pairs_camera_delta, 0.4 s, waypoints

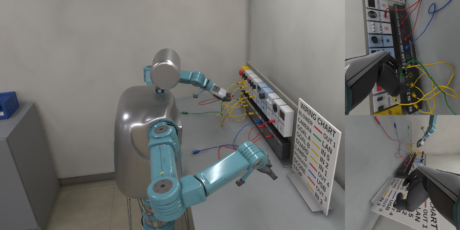R 353 201 1101, 73 58 36, -9 -43 90, 15, tips 17 26 106, 17 68 108, 6 43 74. L 308 -86 1826, 48 40 78, -78 -22 59, 5, tips 17 -32 107, 18 -60 108, 6 -45 63. Base. Camera 921, -9 -89 -44

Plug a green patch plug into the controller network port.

R: position x=+0 y=+0 z=+0 grip=+1 thumb thumb_x=+0 thumb_y=+0 thumb_z=+0 index index_x=+0 index_y=+0 index_z=+0 middle middle_x=+0 middle_y=+0 middle_z=-1 | L: position x=+46 y=+59 z=-18 rotation rx=+2.2 ry=+25.7 rz=+12.4 grip=-5 thumb thumb_x=+1 thumb_y=-7 thumb_z=-3 index index_x=+1 index_y=+8 index_z=-4 middle middle_x=+0 middle_y=+0 middle_z=+0 | base forward=+0 left=+0 turn_left=+0.0
